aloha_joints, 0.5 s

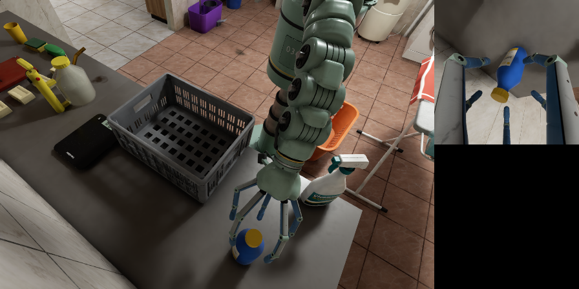R joints 1 29 -13 7 -13 10 -49, 786 196 162, 54 9 -83, 9 98 17, 122, tips 0 -68 191, 64 -21 191, 40 55 191, -40 54 191, -64 -21 191. Torso joints 346. Camera 958 184 735, -48 -31 -82, -57 82 3
[0.026, 0.506, -0.219, 0.129, -0.225, 0.183, -0.849, 0.67, 0.000, -0.068, 0.191, 0.064, -0.021, 0.191, 0.040, 0.055, 0.191, -0.040, 0.054, 0.191, -0.064, -0.021, 0.191, 0.346]

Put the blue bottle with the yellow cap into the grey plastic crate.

[-0.004, 0.589, -0.187, 0.053, -0.310, 0.203, -0.872, 0.45, 0.000, -0.050, 0.191, 0.037, -0.012, 0.189, 0.023, 0.031, 0.189, -0.023, 0.031, 0.189, -0.038, -0.012, 0.189, 0.346]
